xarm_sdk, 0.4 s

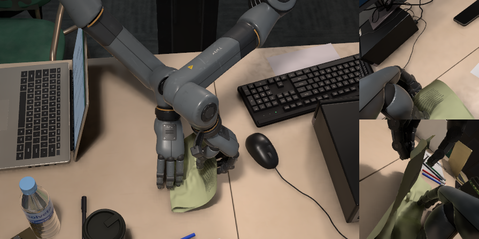R 605 -58 14, 2 -7 -100, 100 2 2, 94, tips 18 -9 122, 28 98 125, 6 106 124, -18 107 121. L 664 30 100, 2 -33 -95, 7 -94 33, 29, tips 16 -24 124, 26 -70 125, 6 -70 125, -15 -70 121. Camera 1333 -57 1202, -59 1 -81, 2 100 0
right.set_servo_cartesian([605.5, -57.7, 14.4, 178.8, 3.8, 90.9])
right.set_gripper_position(832)
right.move_thumb(17.7, -8.6, 121.7)
right.move_index(28.2, 97.8, 124.8)
right.move_middle(5.6, 106.1, 124.0)
right.move_ring(-18.0, 106.8, 121.1)
left.set_servo_cartesian([663.6, 30.1, 100.3, 160.9, 0.2, 4.2])
left.set_gripper_position(254)
left.move_thumb(16.4, -24.3, 123.8)
left.move_index(25.6, -69.5, 124.8)
left.move_middle(5.6, -69.6, 124.6)
left.move_ring(-14.6, -69.8, 121.4)

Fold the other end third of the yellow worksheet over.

right.set_servo_cartesian([604.1, -58.1, 9.7, 179.3, 4.0, 91.0])
right.set_gripper_position(812)
right.move_thumb(17.8, -7.3, 122.1)
right.move_index(28.1, 94.8, 126.0)
right.move_ring(-17.7, 106.8, 121.2)
left.set_servo_cartesian([666.8, 31.3, 102.6, 162.2, 0.0, 4.2])
left.set_gripper_position(256)
left.move_thumb(16.6, -24.9, 123.9)
left.move_index(25.5, -69.4, 124.7)
left.move_middle(5.6, -69.4, 124.6)
left.move_ring(-14.5, -69.8, 121.4)
